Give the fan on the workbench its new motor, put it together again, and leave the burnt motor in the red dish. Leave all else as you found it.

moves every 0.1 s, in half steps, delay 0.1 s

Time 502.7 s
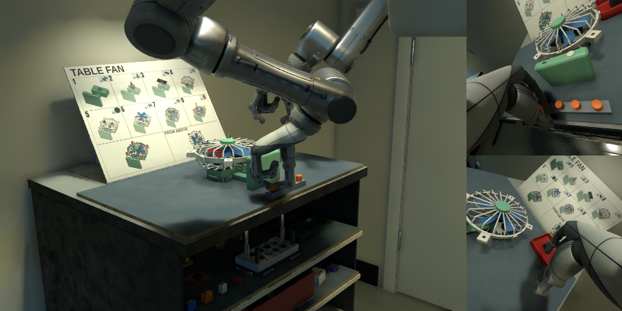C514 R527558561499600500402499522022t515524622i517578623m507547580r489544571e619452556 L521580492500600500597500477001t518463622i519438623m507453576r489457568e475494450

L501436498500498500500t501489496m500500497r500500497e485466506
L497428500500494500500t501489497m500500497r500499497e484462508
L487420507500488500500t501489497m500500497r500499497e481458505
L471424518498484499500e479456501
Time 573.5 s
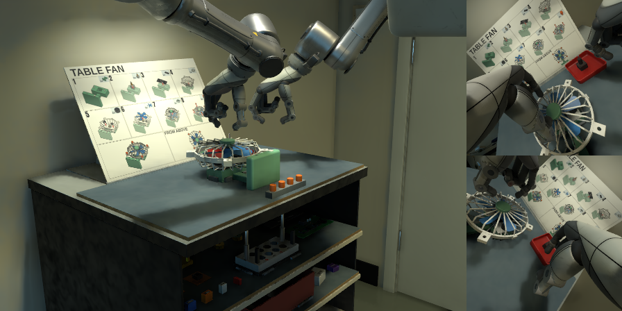C514 R527558561499600500402499522022t515524622i517578623m507547580r489544571e619452556 L497555529500600500573500432027t515480622i517419624m507453580r489457571e462473447

Le517428536
Le523426538
Le529428538
Le530438533
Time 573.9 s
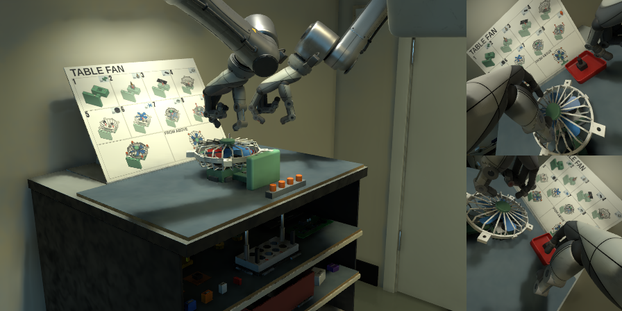C514 R527558561499600500402499522022t515524622i517578623m507547580r489544571e619452556 L498555530500600501573501432027t515480622i517419624m507453580r489457571e465459453

L498496496
hold
hold
hold
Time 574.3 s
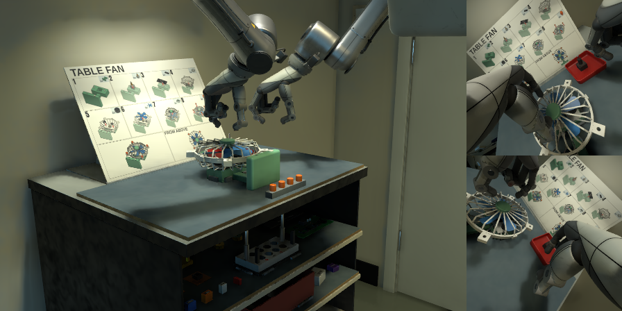C514 R527558561499600500402499522022t515524622i517578623m507547580r489544571e619452556 L498555529500600500573500432027t515480622i517419624m507453580r489457571e469451457

hold
L513498477500492500500t500498500i500503500
L528498454500482500500t501494500i501505500e507502508
L544498430500474500500t502491500e508504506
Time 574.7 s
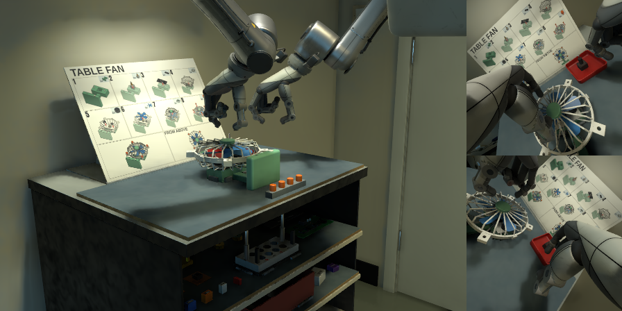C514 R527558561499600500402499522022t515524622i517578623m507547580r489544571e619452556 L498555528500600500575500433027t515479622i517420624m507453580r489457571e468451457

L556500412500470500500t501496500i501505500e509510507
L563500402497468500500t500496500i500505500e513520513
L564502400497468500500t500499500i500501500e517530513
L560506402497468500500t500497499i500502499m500500498r500500498e519534515
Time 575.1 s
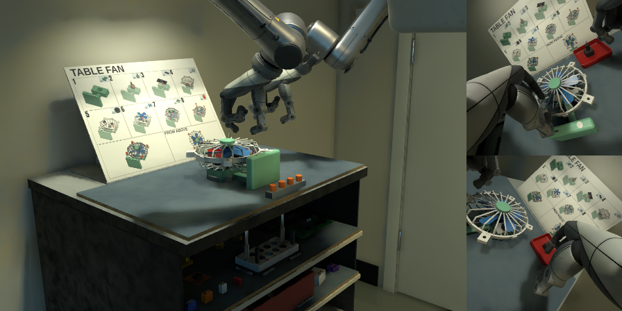C514 R527558561499600500402499522022t515524622i517578623m507547580r489544571e619452556 L507554514500600501585500448017t516473622i518426624m507453580r489457572e470453459

L554512413499468502500t500498500i500502500m499500500r501500500e525538517
L540544435497472500500i500502500m500500499r501500500e526562512
L524564463497478500500t500498500i500502500m500500498r500500498e527570508
L509570482497486500500t500499500i500501500m500500501r499500500
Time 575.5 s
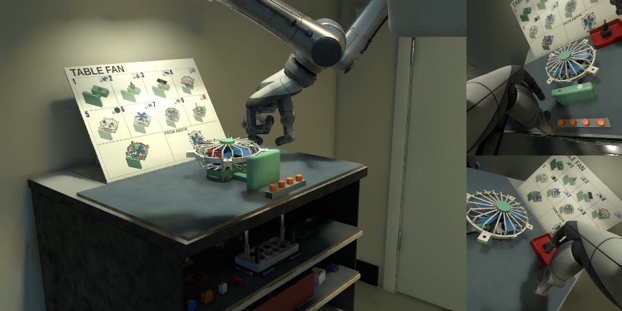C514 R527558561499600500402499522022t515524622i517578623m507547580r489544571e619451556 L520559494500600501596500471013t516470622i518429623m506453580r490457571e475462461

L502552494500494500500r500500501e506552492
L500528497e499536489
L501508496t500501500
hold
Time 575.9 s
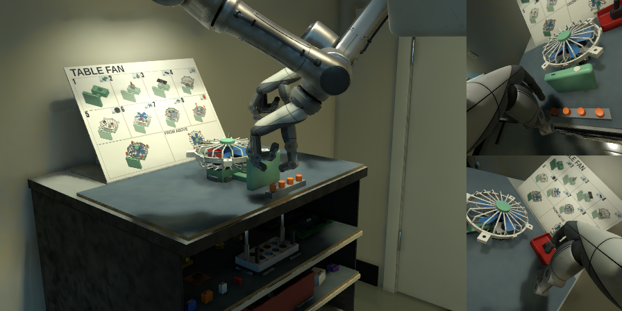C514 R527558561499600500402499522022t515524622i517578623m507547580r489544571e619452556 L521570492500600499597500477011t516469622i518429623m507453580r489457571e477474460

hold
L501520498e499530489
L498540499e497556478
L498546499
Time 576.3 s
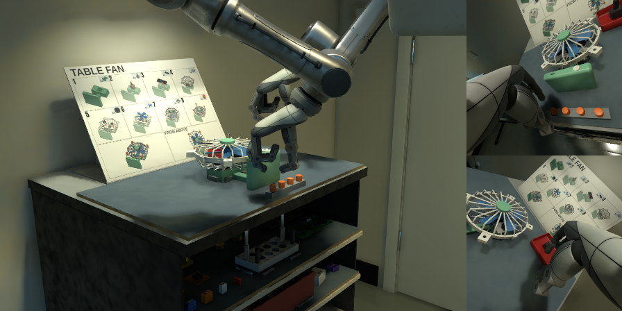C514 R527558561499600500402499522022t515524622i517578623m507547580r489544571e619452556 L522572492500600499597500477012t516470622i518429623m507453580r490457571e477476459

L500538497
L500520497
hold
L500498497
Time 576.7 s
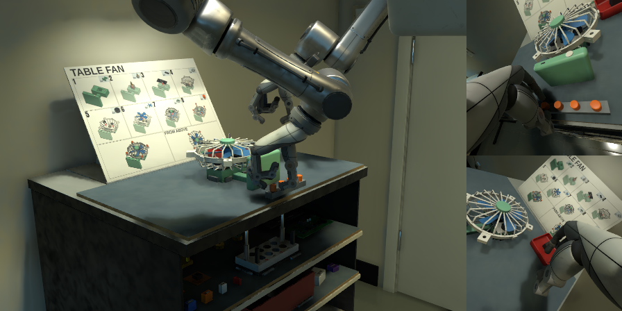C514 R526558561499600500402499522022t515524622i517578623m507547580r489544571e619452556 L521580492500600499597500477012t516470622i518429623m507453580r490457571e478484457

hold
Lt500499500i500501500
Lt501496500i501505500
hold
Lt501496500i501505500
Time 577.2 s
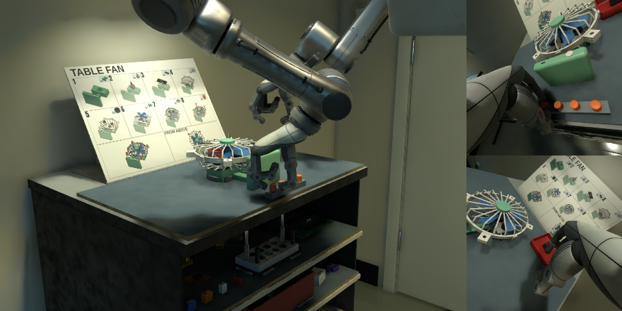C514 R527558561499600500402499522022t515524622i517578623m507547580r489544571e619452556 L521580492500600500597500477009t517468622i518432624m507453580r490457571e478484457

Lt501496500i500505500
Lt501496500i500505500
Lt501496500i500505500
Lt500499500i500501499
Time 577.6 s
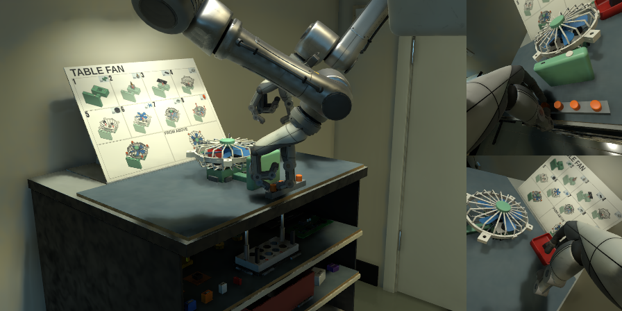C514 R527558561499600500402499522022t515524622i517578623m507547580r489544571e619452556 L521580492500600500597500477002t517464622i519436624m507453580r490457571e478484457

Lt500497499i501504498m500500498r500500498
Lt500497499m500500496r500500497
Lt500496499r500500497
Lt500496499m500500497r500500497
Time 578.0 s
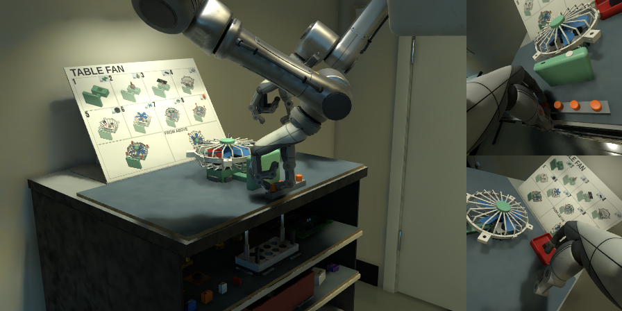C514 R527558561499600500402499522022t515524622i517578623m507547580r489544571e619452556 L521580492500600500597500477002t517463622i519437624m507453577r490457569e478484457

Lt500496499m500500497r500500497
Lm500500497r500500497
hold
Lm500499498r500499498
hold
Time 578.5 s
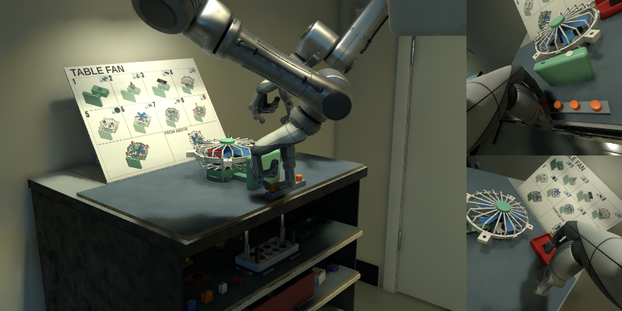C514 R527558561499600500402499522022t515524622i517578623m507547580r489544571e619452556 L521580492500600500597500477002t517463622i519437624m507453573r490456565e478484457

hold
L500480497
L500460497
L500450497
L500446497e488464506
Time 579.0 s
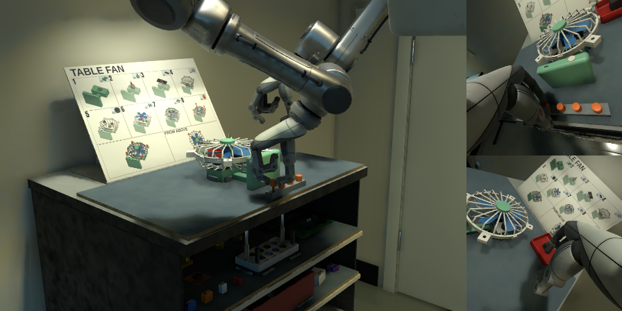C514 R527558561499600500402499522022t515524622i517578623m507547580r489544571e619452556 L521576492500600500597500477002t517463622i519437624m507452572r490456564e476482457

L497438500500494500500e488460506
L491430505500488500500e486460502
L473436515500484500500e480454497
L454448527499482502500
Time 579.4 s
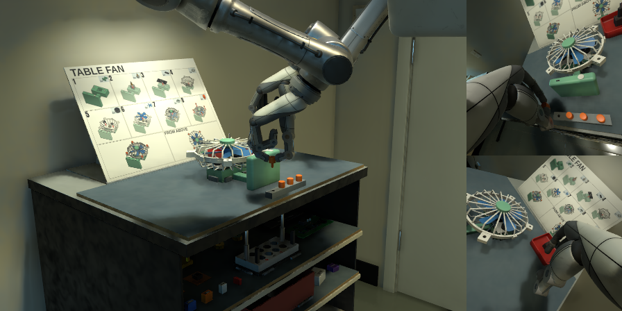C514 R527558561499600500402499522022t515524622i517578623m507547580r489544571e619452556 L520563493500600500598500481002t517463622i519437624m507452572r490456564e473474457

L433470541499482502500
L420490552500482500500
L426502547500482500500
L439508536502484501500e494496495
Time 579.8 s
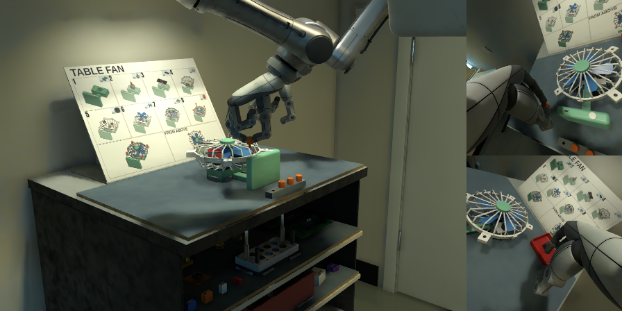C514 R527558561499600500402499522022t515524622i517578623m507547580r489544571e619452556 L507556501500600500600500494002t517463622i519437624m507452572r490456564e468468455

L462520523502488501500
L481528511
L493520502502498501500
L497506498
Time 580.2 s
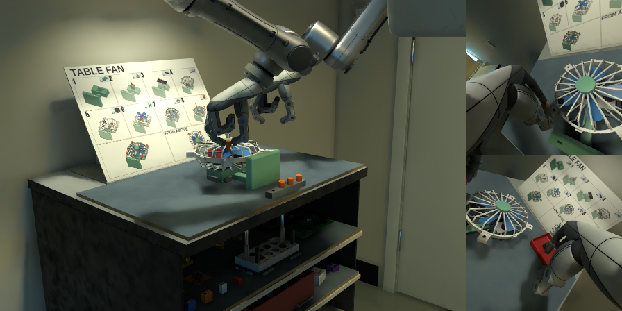C514 R527558561499600500402499522022t515524622i517578623m507547580r489544571e619452556 L498560508500600499600500503002t517463622i519437624m507452572r490456564e468469454

hold
hold
L501502496
L501506496
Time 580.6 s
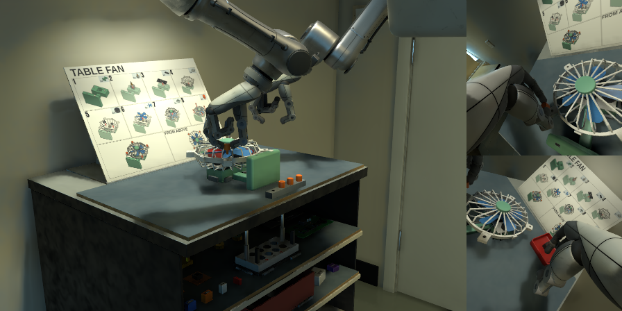C514 R527558561499600500402499522022t515524622i517578623m507547580r489544571e619452556 L498561508500600500600500503002t517463622i519437624m507452572r490456564e468470454

L501506496
L500506497
L500506497
L500506497
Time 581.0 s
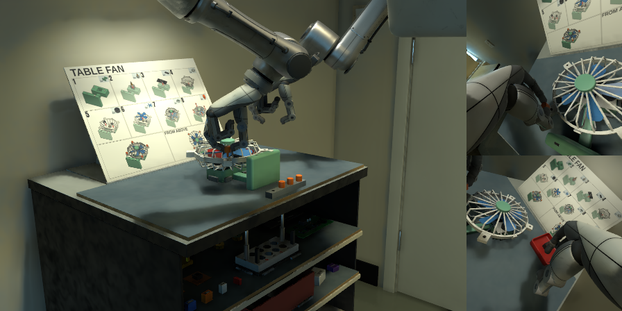C514 R527558561499600500402499522022t515524622i517578623m507547580r489544571e619452556 L498563507500600500600500503002t517463622i519437624m507452572r490456564e468471454

hold
hold
hold
L500500497
L500502497
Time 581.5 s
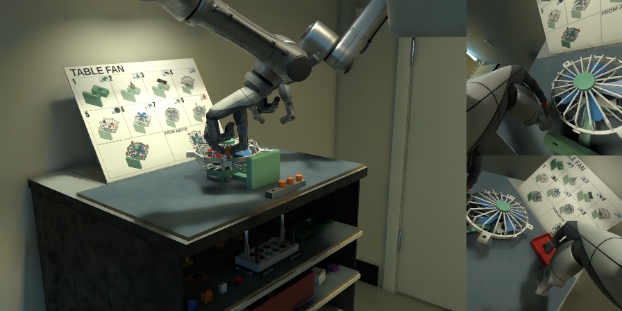C514 R527558561499600500402499522022t515524622i517578623m507547580r489544571e619452556 L498564507500600500600500503002t517463622i519437624m507452572r490456564e469472454

L500504497
L500504497
hold
hold
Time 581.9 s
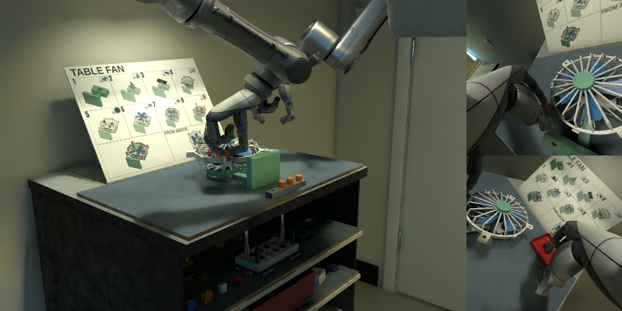C514 R527558561499600500402499522022t515524622i517578623m507547580r489544571e619452556 L498565508500600500600500503002t517463622i519437624m507452572r490456564e469472454

hold
L500500497
L500502497
L500504497
L500504497
hold
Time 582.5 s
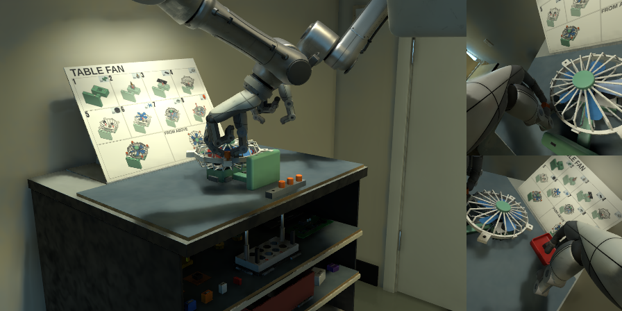C514 R527558561499600500402499522022t515524622i517578623m507547580r489544571e619452556 L498566508500600500600500503002t517463622i519437624m507452572r490456564e469473454

hold
hold
L500500497t501494498i500506498m500500499r499499499
L500502497t501491497i501509496m500500498
Lt501491497m500499497r500499498
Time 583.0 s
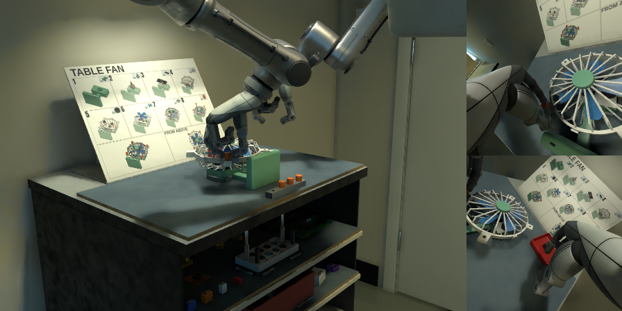C514 R527558561499600500402499522022t515524622i517578623m507547580r489544571e619452556 L498566508500600500600500503002t518463622i519437624m507452572r489455564e469473454

L500502497t502490497i502509496r500499498
L500504497m500499498r500499498
L500504497t501491497
L500504497
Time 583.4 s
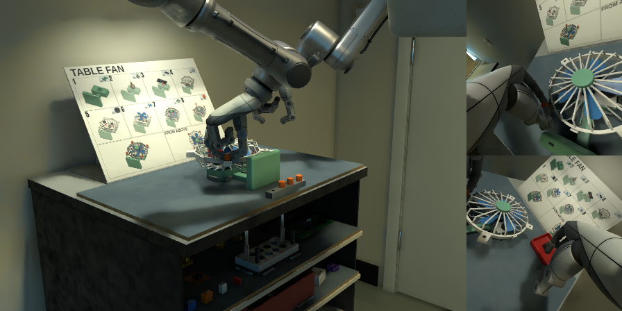C514 R527558561499600500402499522022t515524622i517578623m507547580r489544571e619452556 L498567508500600500600500503001t518462622i519438624m507451569r489454561e469474454

hold
hold
L500498497
hold
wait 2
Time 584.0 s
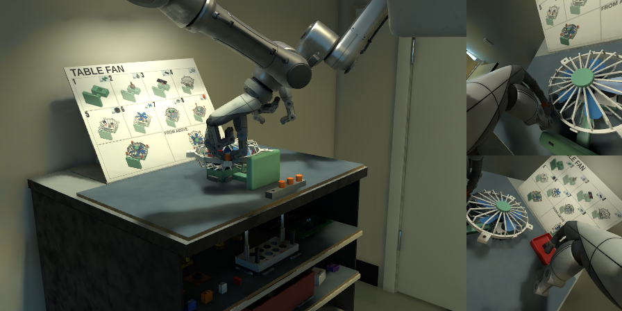C514 R527558561499600500402499522022t515524622i517578623m507547580r489544571e619452556 L498567508499600500600501503001t518462622i519438624m507451568r489454561e469474454

L500498497
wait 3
Lr500500499
L500500497t501496499i501504499
L500502497t500501500i500501500r500500501
Li500499500r500500501
hold
